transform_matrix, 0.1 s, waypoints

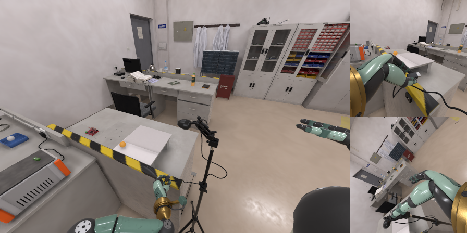R 218 -359 1359, 93 38 -3, 35 -87 -34, 81, tips 13 -10 103, 18 89 104, 3 90 105. L 425 -103 969, 58 -59 -56, -80 -54 -25, 5, tips 12 -27 105, 13 -51 105, 5 -37 53. Camera 138 -35 1509, 78 -30 -55, -36 -93 0
right matrix: 0.155 0.346 0.925 0.218 -0.307 -0.874 0.378 -0.359 0.939 -0.342 -0.029 1.359; gripper: 0.081; thumb: 0.013 -0.010 0.103; index: 0.018 0.089 0.104; middle: 0.003 0.090 0.105
left matrix: 0.159 -0.802 0.575 0.425 -0.593 -0.544 -0.594 -0.103 0.790 -0.247 -0.562 0.969; gripper: 0.005; thumb: 0.012 -0.027 0.105; index: 0.013 -0.051 0.105; middle: 0.005 -0.037 0.053

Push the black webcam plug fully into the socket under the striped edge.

right matrix: 0.153 0.346 0.926 0.218 -0.306 -0.874 0.377 -0.359 0.939 -0.341 -0.028 1.359
left matrix: 0.456 -0.716 0.528 0.409 -0.486 -0.697 -0.527 -0.069 0.746 -0.017 -0.666 0.895; gripper: 0.000; thumb: 0.013 -0.036 0.102; index: 0.015 -0.041 0.102
